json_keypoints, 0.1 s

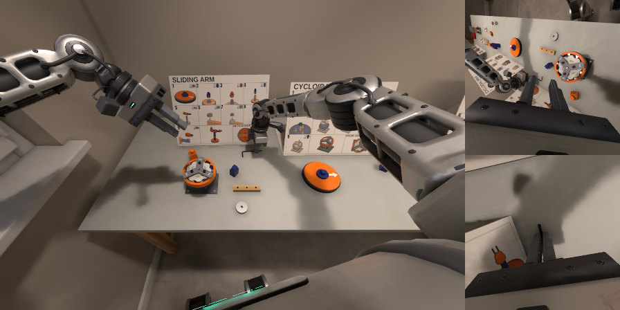R 562 -245 12, -1 0 -100, -98 19 2, 5. L 460 40 272, -16 -63 -76, 20 74 -65, 28. Base. Head -14 49. Camera 116 -19 530, 64 -16 -75, -25 -97 0
{"right": {"points": [563.9, -245.5, 132.2, 574.2, -247.4, 12.0, 550.0, -242.7, 12.4]}, "left": {"points": [479.8, 115.3, 363.8, 465.0, 57.8, 256.9, 455.6, 22.7, 287.6]}, "base": [0.0, 0.0, 0.000], "head": [-0.249, 0.849]}

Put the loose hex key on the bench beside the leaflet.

{"right": {"points": [564.0, -245.8, 132.1, 572.0, -247.2, 12.0, 552.4, -243.5, 12.3]}, "left": {"points": [480.0, 115.3, 363.8, 465.1, 57.8, 256.8, 455.7, 22.7, 287.6]}}
